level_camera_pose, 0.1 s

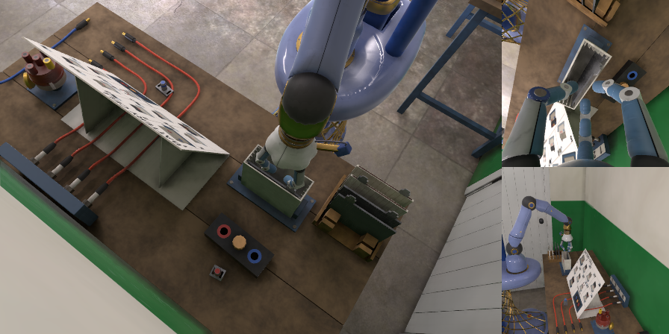R 112 643 288, 2 100 1, -58 2 -81, 27, tips 0 -21 147, 19 11 147, -19 11 147. Base. Camera 1629, 6 91 41, 100 -7 0
R528661322502600501442502419027t500500500i500500500m500500500 B500500500

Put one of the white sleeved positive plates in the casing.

R536661322502600501442501419027i501501500
